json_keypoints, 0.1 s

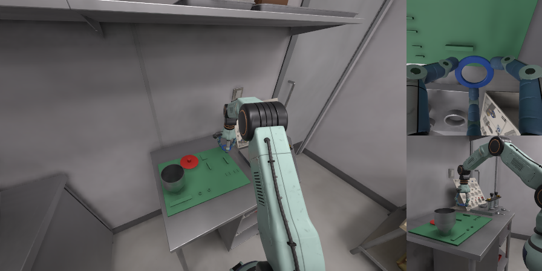R 531 -272 95, 0 1 -100, 83 -56 0, 54, tips 0 -34 146, 30 17 146, -31 17 146. Base. Camera 48 167 665, 70 -39 -60, -49 -87 0
{"arm": {"points": [531.5, -272.4, 214.6, 500.6, -251.2, 94.8, 562.0, -292.4, 94.4], "thumb": [0.0, -34.4, 145.8], "index": [30.2, 17.5, 146.0], "middle": [-31.2, 17.2, 146.2]}, "base": [0.0, 0.0, 0.000]}

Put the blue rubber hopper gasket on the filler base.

{"arm": {"points": [512.6, -310.1, 218.6, 490.0, -291.0, 98.7, 533.9, -329.7, 98.5], "thumb": [0.0, -24.5, 142.8], "index": [18.7, 11.1, 142.1], "middle": [-19.0, 9.5, 142.2]}}
